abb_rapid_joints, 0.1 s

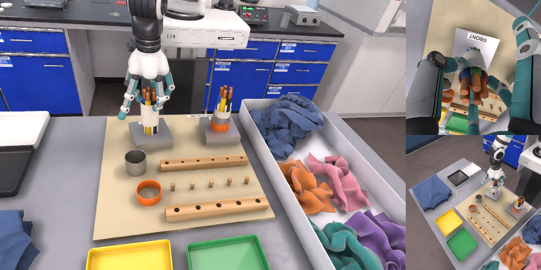R joints 23 12 139 0 29 -84, 372 -131 151, -1 0 -100, 47 88 -1, 46, tips 0 -30 146, 89 -29 145, 18 25 146, -19 26 146, -95 -31 143. Torso joints 756. Camera 995 -156 548, -74 23 -63, 21 97 11
MoveAbsJ [22.7,12.5,139.1,-0.5,29.1,-84.1], vmax, fine, tool0;
g_MoveTo 46.0;
Set_thumb [0.0,-29.6,146.1];
Set_index [89.4,-29.1,145.3];
Set_middle [18.0,25.1,146.4];
Set_ring [-19.2,26.1,145.6];
Set_little [-94.7,-31.0,143.3];
Set_torso [756.5];

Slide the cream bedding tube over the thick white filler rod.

MoveAbsJ [22.7,13.1,139.3,-0.5,28.2,-84.0], vmax, fine, tool0;
g_MoveTo 31.1;
Set_thumb [0.0,-21.9,143.2];
Set_index [89.1,-28.9,145.4];
Set_middle [13.7,18.8,143.3];
Set_ring [-15.6,20.4,143.5];
Set_little [-99.3,-32.6,139.7];
